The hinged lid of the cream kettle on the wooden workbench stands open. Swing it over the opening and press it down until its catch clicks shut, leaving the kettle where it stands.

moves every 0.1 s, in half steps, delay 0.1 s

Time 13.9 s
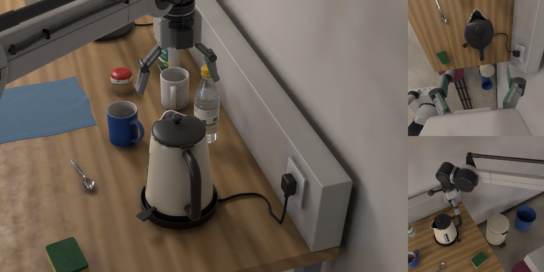C538 R492677525500600501594500533126e431601413

hold
R502496496
hold
hold
hold
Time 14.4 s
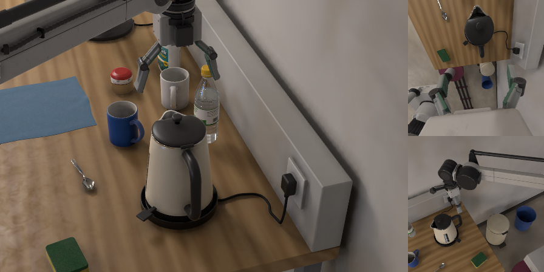C538 R492674522500600500594500533126e430600411

hold
hold
hold
hold
hold
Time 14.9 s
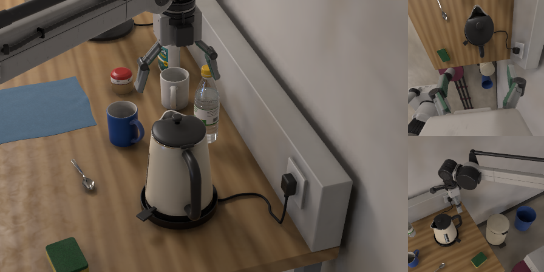C538 R492674522500600500594500533126e430600411

hold
hold
hold
hold
hold
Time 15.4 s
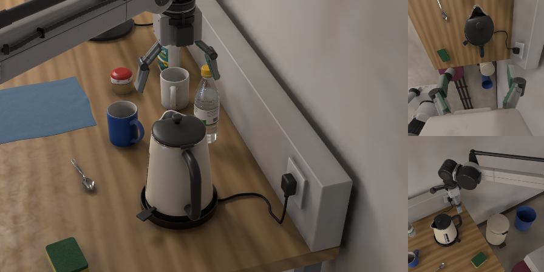C538 R492674522500600500594500533126e430600411

done
